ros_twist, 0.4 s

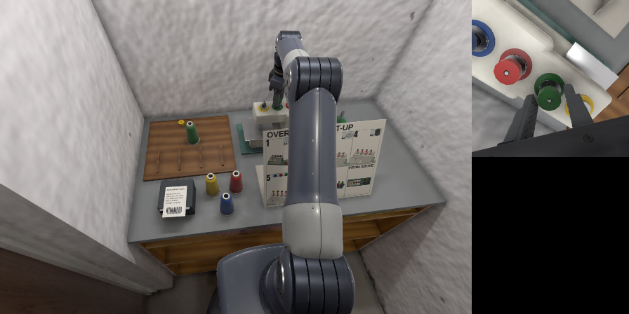R 696 -108 220, 0 0 -100, -79 61 0, 37. Base. Head -7 54. Camera 15 144 818, 58 -7 -81, -13 -99 0

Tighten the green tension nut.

twist: {linear: {x: -0.002, y: 0.002, z: 0.001}, angular: {x: 0.00, y: 0.01, z: 1.87}}
gripper: {position: 0.014}
cmd_vel: {linear: {x: 0.000, y: 0.000}, angular: {z: 0.000}}
head: {pan: 0.00, tilt: 0.00}
